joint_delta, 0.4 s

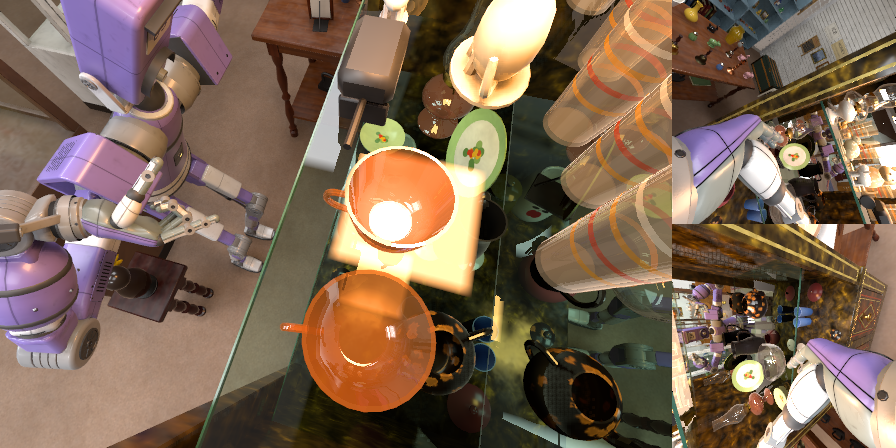R joints 58 75 44 141 -72 84 -10, 338 -219 1303, 59 79 13, 55 -28 -79, 72, tips 15 -12 123, 15 106 124, 6 44 75, -10 40 66. L joints 44 103 67 137 -77 81 -14, 315 199 1391, 72 -69 0, -63 -66 41, 96, tips 15 12 123, 21 -106 124, 4 -106 125, -13 -107 122. Torso joints 394. Camera 624 -358 1726, -11 34 -93, 96 27 -2

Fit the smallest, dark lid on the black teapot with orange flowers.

R327366357483562222820499t500500500i500500500m500500500r500500500
